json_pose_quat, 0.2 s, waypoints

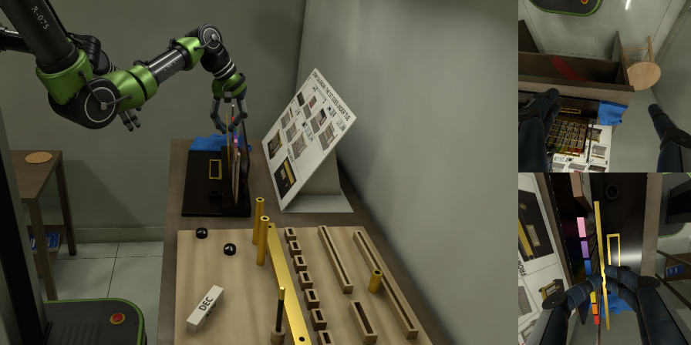R 490 143 954, -1 4 -100, -100 4 1, 0, tips 0 -10 145, 12 7 147, -12 7 146. L 232 296 922, 48 0 -88, 0 100 -1, 126, tips 0 72 146, 12 -71 147, -12 -71 147. Base. Camera 384 -962 1423, 16 86 -48, 99 -14 7
{"right": {"position": [0.490, 0.143, 0.954], "rotation": [0.012, -0.692, 0.721, 0.019], "gripper": 0.000, "thumb": [0.000, -0.010, 0.145], "index": [0.012, 0.007, 0.147], "middle": [-0.012, 0.007, 0.146]}, "left": {"position": [0.232, 0.296, 0.922], "rotation": [0.247, -0.003, 0.969, -0.002], "gripper": 0.126, "thumb": [0.000, 0.072, 0.146], "index": [0.012, -0.071, 0.147], "middle": [-0.012, -0.071, 0.147]}, "base": [0.000, 0.000, 0.000]}

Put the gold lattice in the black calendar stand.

{"right": {"position": [0.491, 0.150, 0.951], "rotation": [-0.001, -0.692, 0.722, 0.007], "thumb": [0.000, -0.002, 0.141], "index": [0.012, 0.000, 0.143], "middle": [-0.012, -0.002, 0.143]}, "left": {"gripper": 0.125, "thumb": [0.000, 0.072, 0.145], "index": [0.012, -0.070, 0.147]}}
